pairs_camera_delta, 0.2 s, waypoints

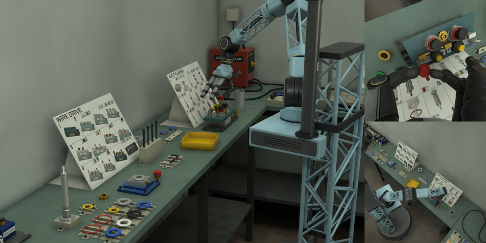R 200 -125 2843, -17 98 12, -69 -3 -72, 23, tips 0 -26 158, 30 103 172, 0 20 158, -30 107 171. Base. Camera 809, -1 -96 -28

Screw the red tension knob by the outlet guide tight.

position x=-2 y=+1 z=+1 rotation rx=+0.1 ry=+24.5 rz=+7.2 grip=-15 thumb thumb_x=+0 thumb_y=+9 thumb_z=-4 index index_x=+0 index_y=-3 index_z=+1 middle middle_x=+0 middle_y=-11 middle_z=-4 ring ring_x=+0 ring_y=-2 ring_z=+2 | base forward=+0 left=+0 turn_left=+0.0
